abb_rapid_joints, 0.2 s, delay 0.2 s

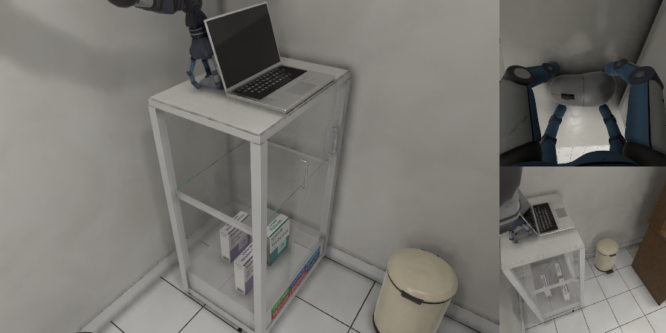R joints -38 40 41 30 -72 109, 461 260 1047, 19 -5 -98, -19 -98 1, 95, tips 0 -56 147, 55 0 146, 0 54 146, -55 0 147. Torso joints 674. Base. Camera -25 -815 1494, 41 71 -57, 86 -51 -2
MoveAbsJ [-37.7,40.3,40.9,30.4,-72.0,109.1], vmax, fine, tool0;
g_MoveTo 95.0;
Set_thumb [0.0,-56.5,146.8];
Set_index [54.6,-0.3,146.4];
Set_middle [-0.1,54.5,146.4];
Set_ring [-54.9,-0.1,146.5];
Set_torso [674.3];
Set_base [0.0,0.0,0.0];

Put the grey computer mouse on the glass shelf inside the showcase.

MoveAbsJ [-37.6,40.4,40.7,30.0,-71.9,109.4], vmax, fine, tool0;
g_MoveTo 64.4;
Set_thumb [0.0,-40.8,144.8];
Set_index [32.4,-0.3,143.4];
Set_middle [-0.1,32.7,143.5];
Set_ring [-32.5,-0.1,143.5];
Set_base [0.1,-0.2,0.0];
